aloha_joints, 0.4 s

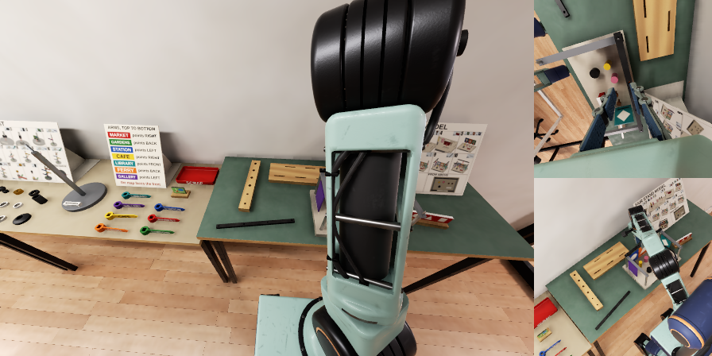R joints -31 23 -55 98 13 66 64, 487 -131 210, 1 -14 -99, 100 0 1, 33. Torso joints 280. Base. Camera 1 140 618, 70 4 -72, 6 -100 0
[-0.549, 0.408, -0.963, 1.703, 0.225, 1.149, 1.116, 0.24, 0.280, 0.000, 0.000, 0.000]

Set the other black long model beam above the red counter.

[-0.861, 0.232, -0.972, 1.924, 0.105, 1.071, 1.381, 0.22, 0.280, 0.000, 0.000, 0.000]
